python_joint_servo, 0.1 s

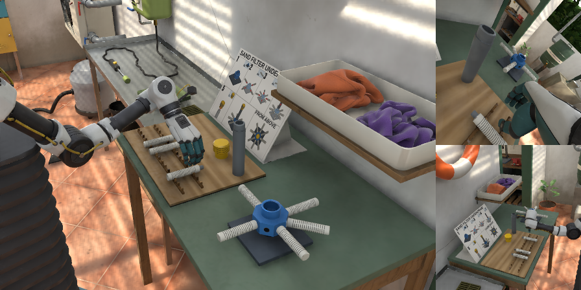R joints 32 -7 74 -46 -103 81, 518 -288 108, 0 -3 -100, 1 -100 3, 36, tips 16 21 124, 21 72 125, 4 72 125, -12 73 122, -27 75 109. Torso joints 430. Base. Camera -153 -1169 832, 56 64 -53, 75 -67 -1
arm.servo_j([0.561, -0.119, 1.284, -0.804, -1.796, 1.422])
arm.gripper.move(0.036)
arm.move_thumb(0.016, 0.021, 0.124)
arm.move_index(0.021, 0.072, 0.125)
arm.move_middle(0.004, 0.072, 0.125)
arm.move_ring(-0.012, 0.073, 0.122)
arm.move_little(-0.027, 0.075, 0.109)
torso.move(0.430)
base.move(0.000, 0.000, 0.000)

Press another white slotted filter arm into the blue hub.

arm.servo_j([0.626, -0.159, 1.131, -0.794, -1.878, 1.666])
arm.move_middle(0.004, 0.072, 0.126)
